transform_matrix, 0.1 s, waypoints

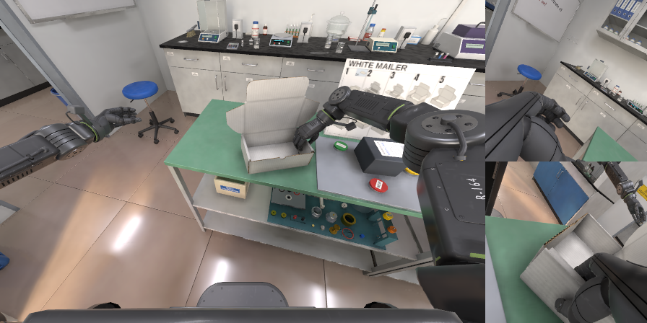R 591 -237 835, 0 1 -100, -27 96 1, 3, tips 13 34 102, 16 51 104, 4 50 104, -10 50 102, -23 49 92. L 611 363 967, 59 -75 -29, -79 -62 2, 53, tips 13 -6 104, 18 -72 105, 3 -72 105, -10 -72 102, -22 -70 93. Base. Head 0 48. Camera 132 1 1270, 67 0 -75, 0 -100 0
right matrix: -0.963 -0.270 -0.001 0.591 -0.270 0.963 0.007 -0.237 -0.001 0.007 -1.000 0.835; gripper: 0.003; thumb: 0.013 0.034 0.102; index: 0.016 0.051 0.104; middle: 0.004 0.050 0.104; ring: -0.010 0.050 0.102; little: -0.023 0.049 0.092
left matrix: 0.194 -0.785 0.588 0.611 -0.221 -0.619 -0.753 0.363 0.956 0.016 -0.294 0.967; gripper: 0.053; thumb: 0.013 -0.006 0.104; index: 0.018 -0.072 0.105; middle: 0.003 -0.072 0.105; ring: -0.010 -0.072 0.102; little: -0.022 -0.070 0.093
base: 0.000 0.000 0.000
head: -0.001 0.839

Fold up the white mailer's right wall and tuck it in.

right matrix: -0.966 -0.259 -0.006 0.591 -0.259 0.966 0.007 -0.237 0.004 0.008 -1.000 0.832; gripper: 0.001; little: -0.023 0.050 0.092
left matrix: 0.195 -0.785 0.588 0.611 -0.222 -0.619 -0.754 0.364 0.955 0.017 -0.295 0.967; ring: -0.010 -0.073 0.102; little: -0.022 -0.072 0.093
head: -0.003 0.839
